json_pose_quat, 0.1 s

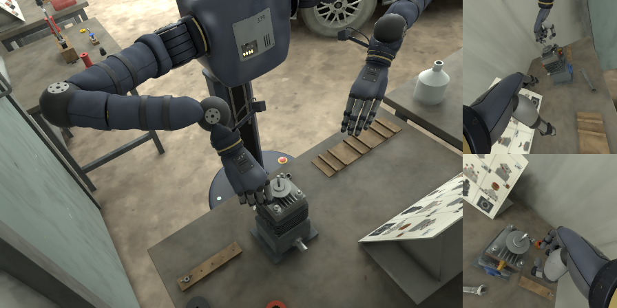R 483 -256 232, 1 0 -100, 100 2 1, 10, tips 18 29 106, 18 65 108, 6 43 74, -10 40 66, -21 39 60. L 440 75 248, 3 -19 -98, -47 87 -18, 96, tips 15 14 122, 21 -109 123, 4 -109 124, -13 -109 121, -28 -107 100. Base. Camera 896 -456 894, -63 25 -74, 52 84 -16
{"right": {"position": [0.483, -0.256, 0.232], "rotation": [0.002, 0.701, 0.713, 0.003], "gripper": 0.010, "thumb": [0.018, 0.029, 0.106], "index": [0.018, 0.065, 0.108], "middle": [0.006, 0.043, 0.074], "ring": [-0.010, 0.040, 0.066], "little": [-0.021, 0.039, 0.060]}, "left": {"position": [0.440, 0.075, 0.248], "rotation": [0.006, 0.241, -0.966, 0.095], "gripper": 0.096, "thumb": [0.015, 0.014, 0.122], "index": [0.021, -0.109, 0.123], "middle": [0.004, -0.109, 0.124], "ring": [-0.013, -0.109, 0.121], "little": [-0.028, -0.107, 0.100]}, "base": [0.000, 0.000, 0.000]}

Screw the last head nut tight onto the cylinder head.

{"right": {"position": [0.475, -0.256, 0.231], "rotation": [0.003, 0.755, 0.656, 0.003], "index": [0.017, 0.064, 0.107], "middle": [0.006, 0.044, 0.074]}, "left": {"thumb": [0.015, 0.015, 0.122], "index": [0.021, -0.108, 0.123], "ring": [-0.013, -0.110, 0.121], "little": [-0.028, -0.107, 0.099]}}
